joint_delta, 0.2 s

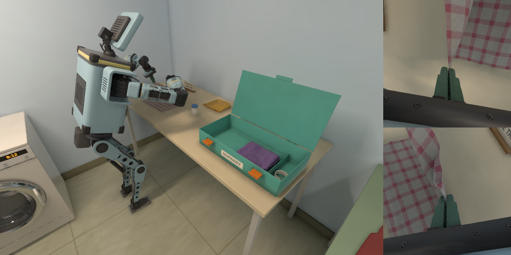R joints 91 24 -80 97 62 -55 -10, 537 39 913, 31 55 -77, 95 -19 25, 2. L joints 96 61 -74 114 69 -82 -39, 514 308 955, 32 -1 -95, -95 1 -32, 2. Torso joints 443. Base. Camera -255 -1268 1547, 51 67 -55, 79 -62 -2

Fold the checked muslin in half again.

R486509492547444490552498 L484544487562488539532498 B500500500
